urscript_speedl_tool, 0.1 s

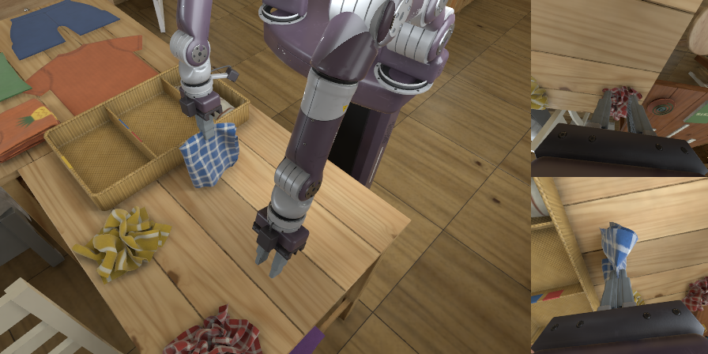R -149 644 634, 3 99 -10, 69 -9 -72, 3. L 4 686 304, -22 94 -27, 69 -4 -72, 30. Base. Camera 831, 0 79 61, 100 1 0

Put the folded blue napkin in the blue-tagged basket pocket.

speedl(in_tool([0.009, -0.169, -0.013, -0.14, -0.07, 0.01]), a=5) # right
rq_move(242) # right
speedl(in_tool([0.000, 0.000, 0.000, 0.00, 0.00, 0.00]), a=5) # left
rq_move(174) # left
set_base([0.000, 0.000, 0.00])
